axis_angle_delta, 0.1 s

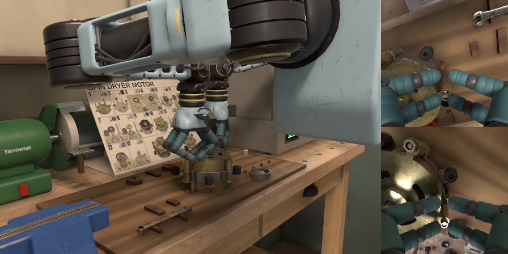R 421 -134 93, 0 -1 -100, 45 -89 1, 7, tips 19 -11 109, 19 12 109, -19 12 109, -19 -12 109. L 385 5 94, 0 0 -100, 31 95 0, 8, tips 18 12 109, 19 -12 109, -19 -12 109, -19 12 109. Base. Camera -135 573 318, 67 -72 -18, -74 -68 0

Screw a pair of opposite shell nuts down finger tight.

right position: 0.1 0.0 0.1; rotation: 0.55 -0.46 -0.70 0.7; gripper: 0.1; thumb: 0.0 0.5 0.0; index: 0.0 -0.5 0.0; middle: 0.0 -0.5 0.0; ring: 0.0 0.5 0.0
left position: 0.0 0.0 0.0; rotation: -0.16 0.06 -0.99 0.2; gripper: 0.2; thumb: 0.0 -0.5 0.0; index: 0.0 0.5 0.0; middle: 0.0 0.5 0.0; ring: 0.0 -0.5 0.0
base: 0.0 0.0 0.0
